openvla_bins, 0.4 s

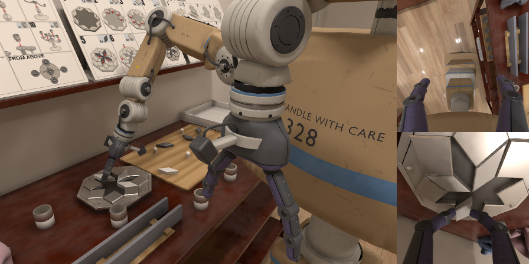R -300 138 838, -46 84 29, 16 39 -91, 24, tips 0 -21 146, 0 20 147. L 63 113 354, -1 92 40, -64 -31 70, 126, tips 0 75 146, 0 -74 147. Base. Camera 1276, 1 -92 -40

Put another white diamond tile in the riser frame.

128 130 130 128 128 128 19 128 128 128 128 128 128 128 128 128 128 128 128 255 128 128 128 128 128 128 128 128 128
